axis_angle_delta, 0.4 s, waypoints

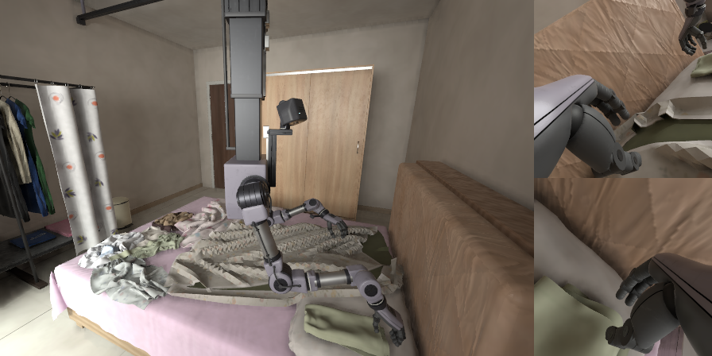R 548 -323 611, -9 2 -100, 97 -20 -9, 38, tips 15 20 124, 23 74 125, 5 73 125, -13 74 122, -34 74 110. L 496 189 723, 30 -31 -90, -63 64 -43, 46, tips 14 -16 124, 23 -77 125, 5 -77 125, -13 -77 122, -34 -78 110. Base. Camera 132 -1010 1380, -5 97 -25, 100 5 1

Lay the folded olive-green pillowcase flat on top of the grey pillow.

right position: -0.1 -0.1 -0.4; rotation: -0.57 -0.52 0.64 0.2; thumb: 0.0 0.0 0.0; index: 0.0 0.0 0.0; middle: 0.0 0.0 0.0; ring: 0.0 -0.1 0.0; little: 0.0 0.0 0.0
left position: 0.0 0.0 0.0; rotation: -0.39 -0.54 -0.74 0.9; gripper: 4.6; thumb: 0.0 0.0 0.0; index: 0.0 0.0 0.0; middle: 0.0 0.0 0.0; ring: 0.0 0.0 0.0; little: 0.0 0.0 0.0
base: 0.0 0.0 0.0
